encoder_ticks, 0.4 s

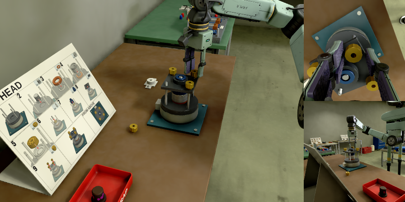R joints 85 107 -69 110 -66 103 -30, 604 -184 183, 0 0 -100, -87 48 0, 36. Torso joints 617. Base. Camera 451 714 643, 28 -79 -55, -95 -32 -1
3014,3268,1266,3297,1298,3221,1707,36,617,0,0,2048

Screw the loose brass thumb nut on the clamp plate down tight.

3011,3263,1270,3298,1295,3226,1129,36,616,0,0,2048
